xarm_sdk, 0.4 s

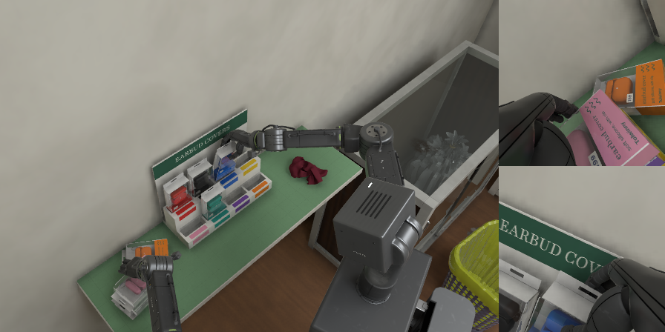R 627 -381 1090, 41 25 -88, 89 -31 33, 27, tips 13 16 105, 17 55 106, 3 55 105, -10 55 102, -23 56 92. L 652 68 939, 0 3 -100, -99 13 0, 81, tips 12 20 98, 17 -96 101, 3 -99 100, -10 -99 97, -24 -96 80. Base. Camera 93 479 2207, 30 -57 -76, -87 -49 3
right.set_servo_cartesian([626.5, -381.2, 1090.4, 159.6, -20.3, 78.2])
right.set_gripper_position(281)
right.move_thumb(13.0, 15.6, 104.6)
right.move_index(17.4, 54.7, 105.5)
right.move_middle(3.1, 54.9, 105.2)
right.move_ring(-10.2, 55.0, 102.4)
right.move_little(-22.5, 56.1, 91.6)
left.set_servo_cartesian([652.4, 68.3, 939.5, 180.0, 1.6, -97.3])
left.set_gripper_position(850)
left.move_thumb(12.5, 19.6, 98.1)
left.move_index(17.3, -95.7, 101.3)
left.move_middle(3.3, -98.6, 100.3)
left.move_ring(-10.4, -99.1, 97.1)
left.move_little(-23.7, -95.7, 79.9)
base.move(0.0, 0.0, 0.0)

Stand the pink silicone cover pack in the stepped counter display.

right.set_servo_cartesian([623.2, -383.8, 1078.5, 162.1, -18.8, 77.4])
right.set_gripper_position(123)
right.move_thumb(13.0, 30.2, 101.6)
right.move_index(17.2, 46.3, 103.3)
right.move_middle(3.7, 51.8, 104.0)
right.move_ring(-10.1, 53.8, 102.3)
right.move_little(-23.5, 56.2, 91.7)
left.set_servo_cartesian([651.4, 67.4, 934.4, 180.1, 1.7, -96.9])
left.move_thumb(12.2, 20.4, 98.6)
left.move_index(17.2, -89.0, 104.5)
left.move_middle(3.3, -89.9, 105.0)
left.move_ring(-10.4, -90.7, 102.3)
left.move_little(-23.6, -87.8, 85.9)
